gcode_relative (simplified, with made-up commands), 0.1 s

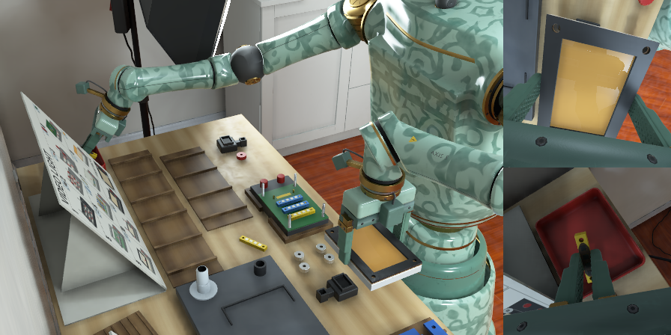R 740 -448 56, 57 -17 -80, -30 -96 -1, 11. L 378 218 149, 0 1 -100, -100 -3 0, 99. Base. Camera 869 811 825, -34 -75 -57, -91 42 -1

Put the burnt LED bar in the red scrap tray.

T1 G91 G1 X2.4 Y-1.2 Z-6.2 A-0.2 B0.3 C-0.1 S7.6
T2 G91 G1 X0.0 Y0.0 Z0.0 A0.0 B0.0 C0.0 S86.6
